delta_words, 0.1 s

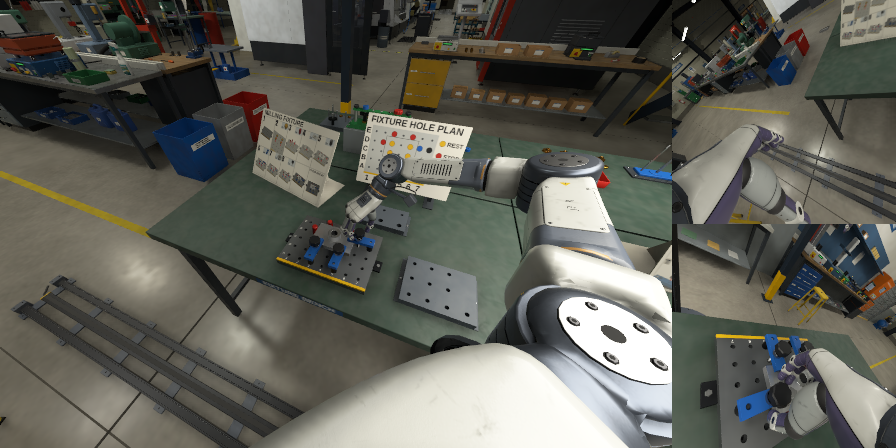R 74 535 471, 1 100 1, -91 1 -42, 44, tips 15 17 124, 23 76 126, 7 77 126, -10 40 66, -22 39 59. L -579 275 24, 0 100 0, 47 0 -88, 96, tips 15 12 123, 21 -106 124, 4 -106 125, -13 -107 122, -28 -104 102. Base. Head -28 47. Camera 1491, 0 73 69, 100 0 0

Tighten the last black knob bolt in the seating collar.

R left 1 ccw 31 open 1t500499500i500500500m500500500r500500500l500500499 L left 1 tipaway 0 B500500500
